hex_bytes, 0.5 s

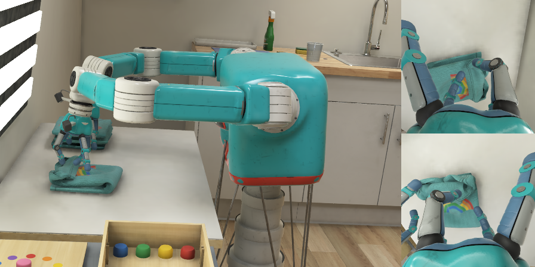R -312 510 1592, -21 97 -15, 77 26 58, 36, tips 0 -25 123, 96 0 108, 0 25 124, -96 0 109. L -300 514 1432, -15 98 -12, -77 -19 -61, 23, tips 0 19 122, 94 0 110, 0 -17 122, -94 0 111. Base. Camera 1343, 2 28 96, 100 -8 0

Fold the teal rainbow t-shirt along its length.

81B87B7A18308478CDFA18008D77A57D480082F8006DC77A82F8008229397887C477776DA56F1B8007B47E37DD8008288008647D780C80080C800800800
